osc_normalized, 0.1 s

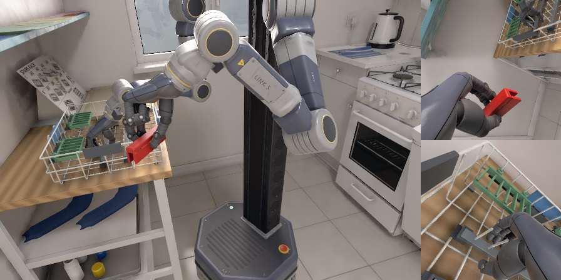R 476 -247 845, 0 0 -100, 92 -39 0, 37, tips 15 21 125, 21 72 125, 4 73 125, -12 73 122, -27 74 110. L 478 190 1079, 35 8 -93, -48 87 -11, 15, tips 16 -31 124, 24 -60 126, 6 -62 125, -10 -43 56, -22 -41 51. Base. Camera 648 627 1328, -52 -69 -50, -78 62 -6

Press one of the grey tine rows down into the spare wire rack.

[-0.001, -0.001, 0.020, 0.000, 0.000, 0.000, 0.22, 0.000, 0.000, 0.000, 0.000, 0.000, 0.000, 0.000, -0.006, 0.005, 0.000, 0.000, 0.000, 0.000, 0.000, 0.000, 0.000, 0.000, 0.000, 0.000, 0.000, 0.000, 1.00, 0.000, 0.000, 0.000, 0.000, 0.000, 0.000, 0.000, 0.000, 0.000, 0.000, 0.000, 0.000, 0.000, 0.000, 0.000, 0.000, 0.000, 0.000]
